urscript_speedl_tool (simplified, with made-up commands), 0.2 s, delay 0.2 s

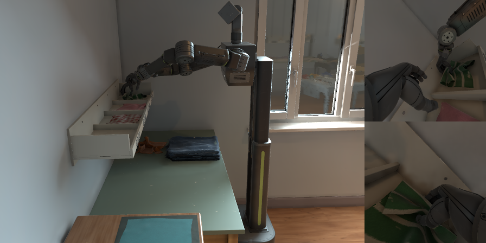R -386 499 2130, -11 99 0, -99 -11 1, 25, tips 13 21 104, 18 58 105, 4 58 105, -11 58 102, -23 60 91. L -303 388 1934, -32 87 38, 55 50 -67, 56, tips 13 -5 104, 18 -74 105, 3 -74 105, -11 -74 102, -24 -76 91. Base. Camera 867, -1 31 95, 100 2 0

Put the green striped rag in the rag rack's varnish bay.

right: speedl(in_tool([0.000, 0.041, -0.020, -0.19, -0.01, 0.00]), a=5)
right: rq_move(176)
right: set_thumb([0.000, 0.000, 0.000])
right: set_index([0.000, 0.000, 0.000])
right: set_middle([0.000, 0.000, 0.000])
right: set_ring([0.000, 0.000, 0.000])
right: set_little([0.000, 0.000, 0.000])
left: speedl(in_tool([0.000, 0.000, 0.000, 0.00, 0.00, 0.00]), a=5)
left: rq_move(77)
left: set_thumb([0.000, 0.000, 0.000])
left: set_index([0.000, 0.000, 0.000])
left: set_middle([0.000, 0.000, 0.000])
left: set_ring([0.000, 0.000, 0.000])
left: set_little([0.000, 0.000, 0.000])
set_base([0.000, 0.000, 0.00])
